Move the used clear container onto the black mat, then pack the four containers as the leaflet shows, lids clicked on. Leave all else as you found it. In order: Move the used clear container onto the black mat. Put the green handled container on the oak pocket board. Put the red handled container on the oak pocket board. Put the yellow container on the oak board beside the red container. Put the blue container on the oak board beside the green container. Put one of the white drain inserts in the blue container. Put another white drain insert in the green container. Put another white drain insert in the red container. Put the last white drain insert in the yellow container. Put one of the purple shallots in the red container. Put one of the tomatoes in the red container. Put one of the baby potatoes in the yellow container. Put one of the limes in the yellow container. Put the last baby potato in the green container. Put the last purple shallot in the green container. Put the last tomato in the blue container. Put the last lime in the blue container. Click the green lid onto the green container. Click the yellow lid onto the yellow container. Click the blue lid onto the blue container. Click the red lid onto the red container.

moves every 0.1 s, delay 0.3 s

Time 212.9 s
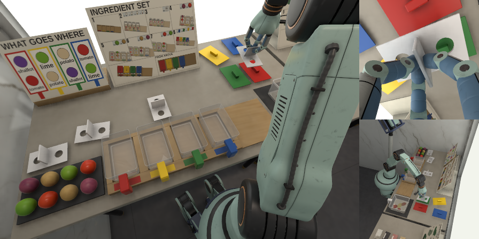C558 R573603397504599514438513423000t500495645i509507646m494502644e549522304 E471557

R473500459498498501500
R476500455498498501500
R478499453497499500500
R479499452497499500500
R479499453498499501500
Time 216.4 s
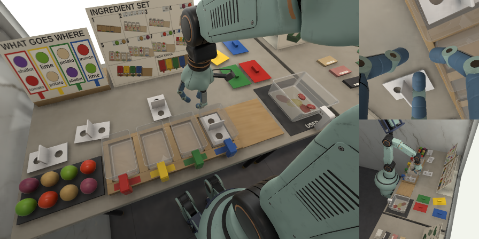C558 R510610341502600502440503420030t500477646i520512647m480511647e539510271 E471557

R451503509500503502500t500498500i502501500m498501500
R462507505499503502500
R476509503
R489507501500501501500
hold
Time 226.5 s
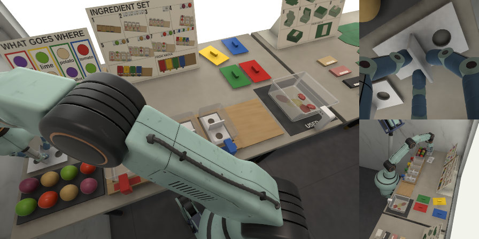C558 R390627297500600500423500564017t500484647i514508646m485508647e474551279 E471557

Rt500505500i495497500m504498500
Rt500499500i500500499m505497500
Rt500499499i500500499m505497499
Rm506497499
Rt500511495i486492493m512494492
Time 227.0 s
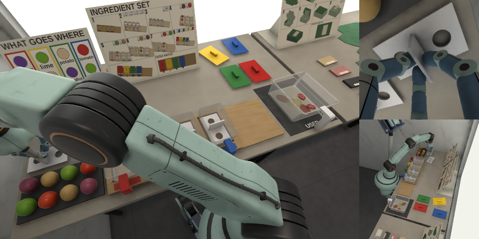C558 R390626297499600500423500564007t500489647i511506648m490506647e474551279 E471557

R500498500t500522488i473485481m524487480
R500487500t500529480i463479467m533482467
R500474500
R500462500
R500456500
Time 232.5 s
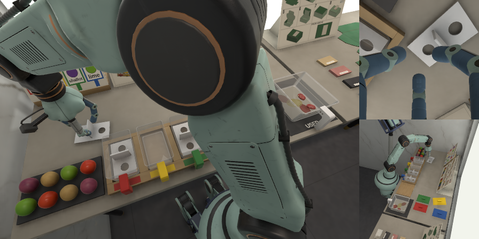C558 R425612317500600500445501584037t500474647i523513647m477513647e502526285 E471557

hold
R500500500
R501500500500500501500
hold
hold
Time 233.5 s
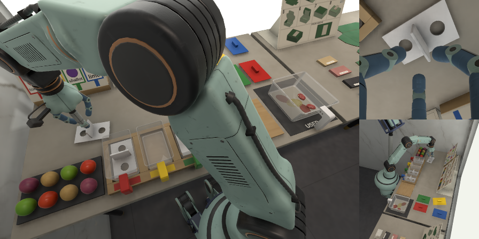C558 R421617321500600500434500575034t500475646i522513646m478513646e497531287 E471557

R500515500t500503501i498499501m502499501
R500508500t500502501i499499502m501499502
Rt500504500i497498500m503498500
Rt500505500i496497500m504498500
Rt500505500i495497500m505498500
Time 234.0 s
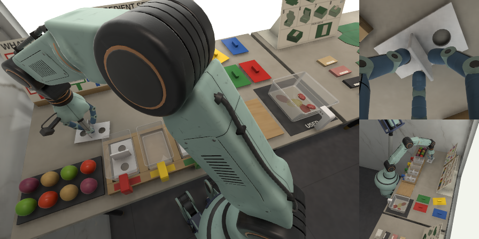C558 R421626321500600500434500575025t500480647i518510647m482510647e495533288 E471557

Rt500505500i496498500m504498500
Rt500505500i495498500m504497500
Rt500505500i495498500m504497500
Rt500505500i495497500m504497500
Rt500499500i500500499m505498500
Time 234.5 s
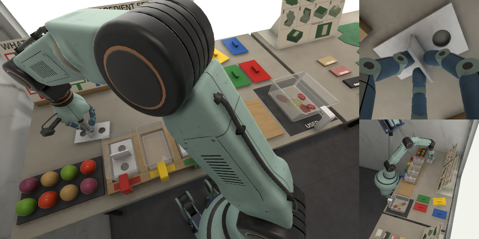C558 R421626321500600500434500575011t500487647i512507647m488507647e495533288 E471557

Rm505497500
Rt500499499m506497499
Rt500509496i489493495m510495494
Rt500520490i475486484m522488483
Rt500528482i465480471m531483470
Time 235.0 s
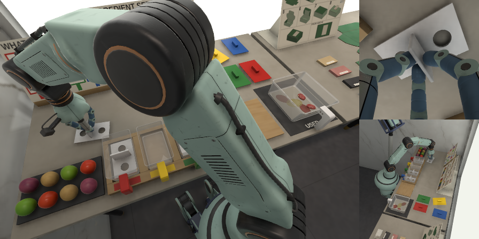C558 R421626321500600500434500575007t500488647i512507647m492503648e495533288 E471557

R500498500t500527481i464480468m532483468
R500487500t500526481i465480468
R500475500
R500463501
R499457501
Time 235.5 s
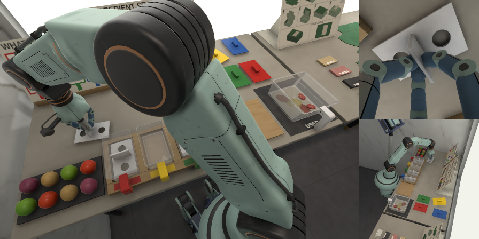C558 R421624321500600500434500575000t500493645i510506646m495502645e496532288 E471557

R499463500
R500473499
R500486500
hold
R500500500
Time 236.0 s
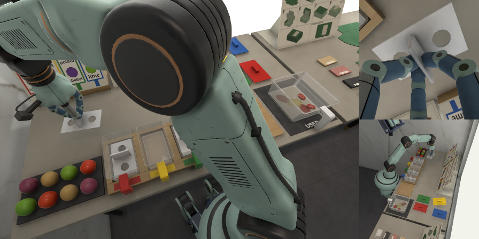C558 R421605321499600500434500575000t500493645i510506646m495502645e499528286 E471557

hold
R502500500500501500500
R510500501500507500500
R519499501500515499500
R529498501500522500500
R536499499501527500500
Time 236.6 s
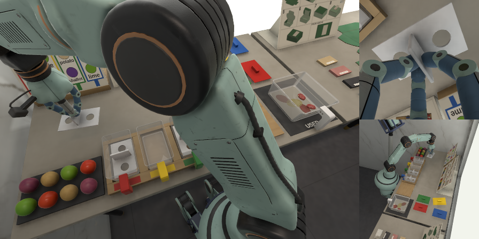C558 R421604321500600500436500577000t500493645i510506646m495502645e501527286 E471557

R540499497501529500500
R541499495500529499500
R541499492500529499500
R542499490501529500500
R544499486501529500500
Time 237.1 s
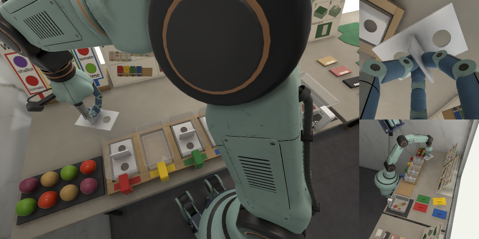C558 R440603321500600501478499598000t500493645i510506646m495502645e516518281 E471557

R545499481500529499500
R544499477500528499500
R544500475500528500500
R542504476500525500500
R537509479500522499500
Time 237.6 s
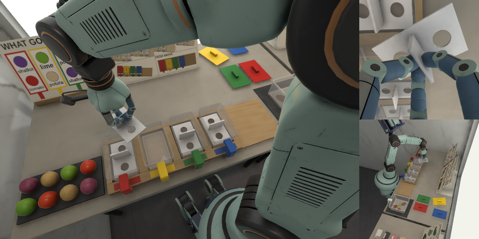C558 R464603312501600502533498594000t500493645i510506646m495502645e538510271 E471557

R522520488500513499500
R507531497
R499534501
R499532501500500500500t500520487i472484478m526486478
R500525500t500507496i489494494m510495494
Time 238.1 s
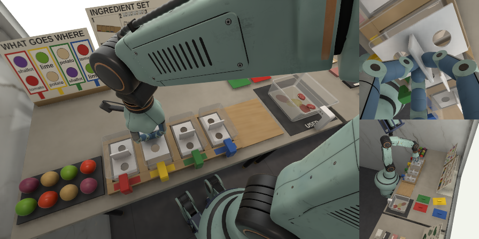C558 R481610303501600502565498576000t500493645i510506646m495502645e548508265 E471557

R499516500t500499500i501500500m499500500
R499508500500500500500t500497500i502501500m497502500
Rt500495500i504502500m496502500
Rt500491500i508505499m490507500
Rt500489501i509505499m489508500
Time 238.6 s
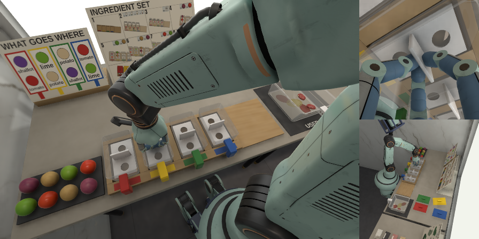C558 R481624303501600502565498576003t500492645i511507647m493502646e542509268 E471557

Rt500492501i504502500m492506501
hold
hold
R499487499500499500500t500499501m498502501
R496474495500497500500t500497501i501500500m497503501
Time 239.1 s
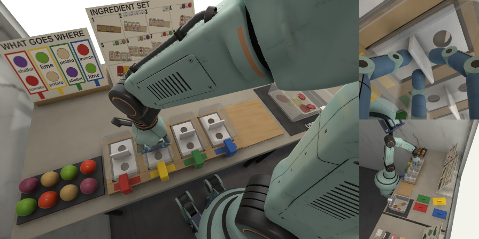C558 R481624303501600502565498576025t500480646i519511646m483509646e542509269 E471557

R488468485500493500500m498502500
R478470475499488500500t500497500i503502500m497502500
R472481467499483499500m498501500
R468492462499480499500t500496500i504502500m496502500
R464497462498479500500
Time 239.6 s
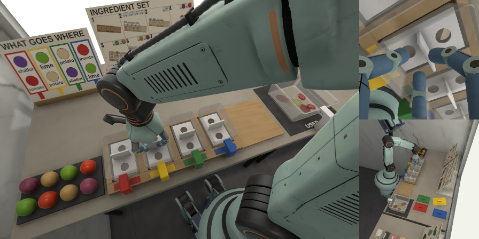C558 R477613298501600503559497581029t500477647i519511647m481512647e547508266 E471557

R461499466498478500500t500495500i504502500m496502500
R455501473498476501500i503502500
R450502480498476501500t500496500i504503500m496502500
R448504487499477501500t500497500
R452509492499478501500i503502500
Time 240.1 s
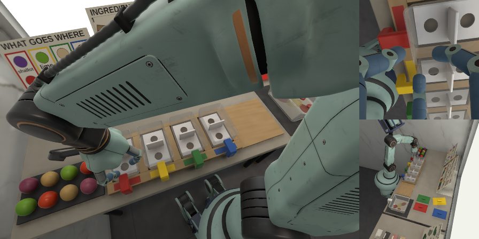C558 R458608279501600502523498597040t500472647i524513647m476514647e533510270 E471557

R464514495499484501500
R479517497499491501500t500499500
R491511499
hold
R500501501
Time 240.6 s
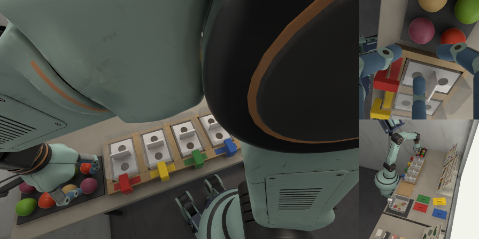C558 R434613273501600500486500599048t500468647i528516647m473516647e513516271 E471557

Rm499500500
hold
hold
R500509499
R500518498500499500500
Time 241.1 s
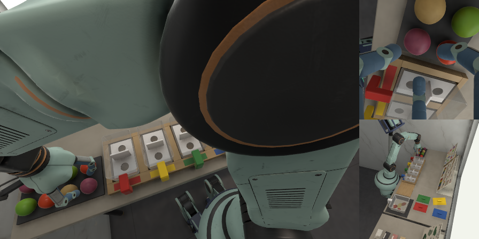C558 R433615273500600500485500599049t500468647i528516647m472516647e512517271 E471557

R501522498
R501523499500500500500t500506500i496497500m505498500
R501521500
R500516500t500506500i496497500m505498500
R500509499t500506500i495498500m505497500
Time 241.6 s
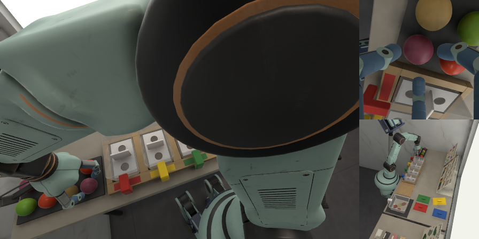C558 R433624273500600500484500599047t500469647i528516647m473516647e509518271 E471557

Rt500501500i495498500m501499500
Rt500503499i497498499m504497499
Rt500507497i493495497m508495496
Rt500509497i492495496m510494496
hold
Rt500508497
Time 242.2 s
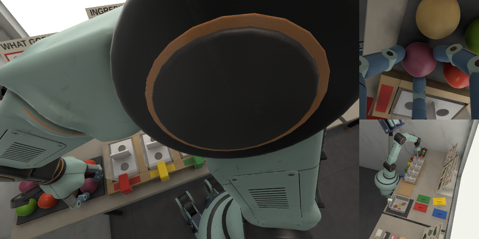C558 R433628273500600500484500599038t500473647i523513646m477514647e507519272 E471557

hold
R500499501
R500489501
R499475500
R500462499t500506498i493496498m507495497
R500455499t500505498i495497498m506496498
R500462500t500506498
R499474501i493496497m507495497
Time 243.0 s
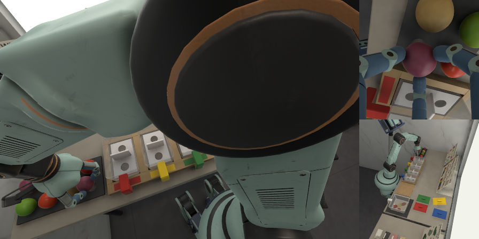C558 R433618273500600500484500599038t500473647i524513646m477514647e511517271 E471557

R499487500t500507498m508494497
R500496500
hold
R500500500m508495497
R501500501
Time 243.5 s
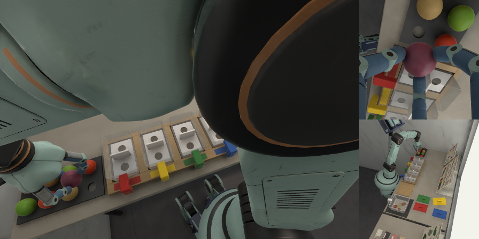C558 R433606273500600500484500599038t500473647i524514646m477514647e515515270 E471557

R506501509500498500500
R512502519500497500500
R518501530500496500500
R522501537500494500500
R522502540500493500500
R522502540501494500500i492495497m509494496
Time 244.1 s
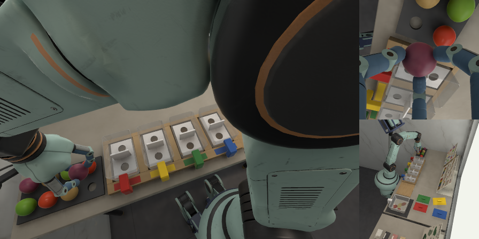C558 R438606281500600500480500598038t500473647i524514646m477514647e519514272 E471557

R522505539501494499500
R521510536501494499500
R513520521t500508497
R504528505
R499525499
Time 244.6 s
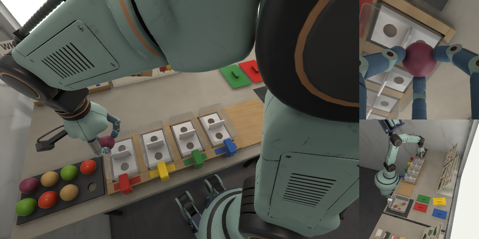C558 R450609302500600500468500595038t500473647i524513646m477514646e526513275 E471557

R499518500500500500500t500506498i494496498m506496498
R500509500t500502499i498499499m502499499
Rt500499500i501501500m499500500
Rt500497500i503502500m497501500
Rt500497500m498501500
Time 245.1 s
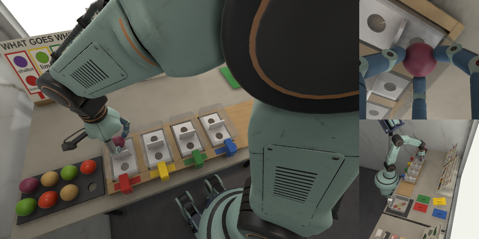C558 R451620304500600500467500595038t500473647i524514646m477514647e522515277 E471557

R500501500m498501500
hold
Ri503501500
Rt500498500m498501500
Ri504501500
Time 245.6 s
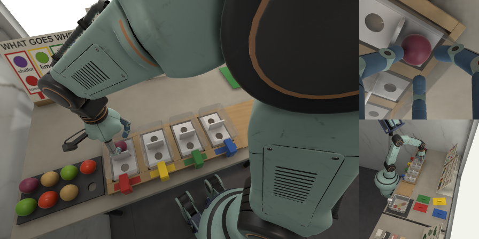C558 R451620304500600500467500595043t500470646i525515645m475515646e522514277 E471557

Ri504501501
R499499500t500498501i504501501m497502500
R497488498500501500500i504501501
R491477493500502500500t500497501i504501501
R479477484500504500500t500499500i500500501m500500501
R467483476500507500500i499500500
R460494472500509500500m500499500
R460502472499509500500
R470510479499506500500
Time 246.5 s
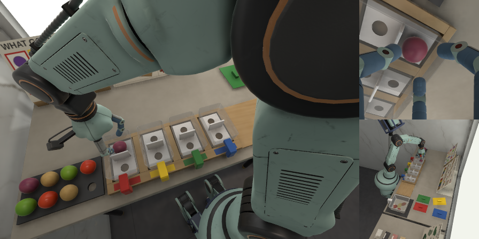C558 R444611299500600500472500596049t500468647i529516647m472517647e520515275 E471557

R482514487500504500500
R492509494500502501500
hold
hold
hold
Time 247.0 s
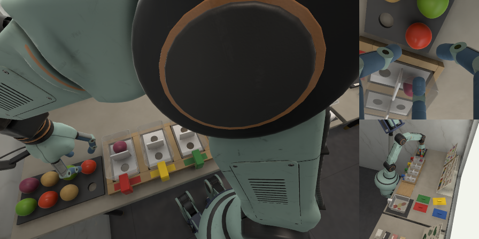C558 R429614287501600500484500599048t500468647i528515646m472516646e508520275 E471557

R500510500
R500519499
R501523499
R501523499t500506500i496498500m504498500
R500520500
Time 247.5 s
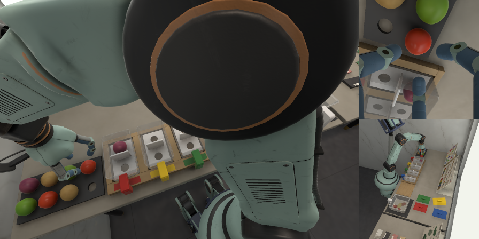C558 R428618287500600500484500599048t500468647i528515646m472516646e507520275 E471557

R500516500t500506500i496498500m504498500
R500509500t500506500i496498500m504498500
Rt500501499i500501500m504498500
Rt500503499i498499500m501500500
Rt500506498i494497498m505497498
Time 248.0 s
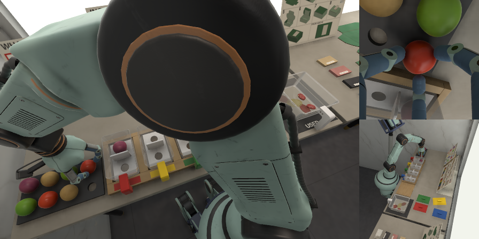C558 R429628287500600500484500599040t500473647i525514647m476514646e503522276 E471557

Rt500509497i490494496m507496497
hold
hold
R501489500i492495497
R501475500m507496497
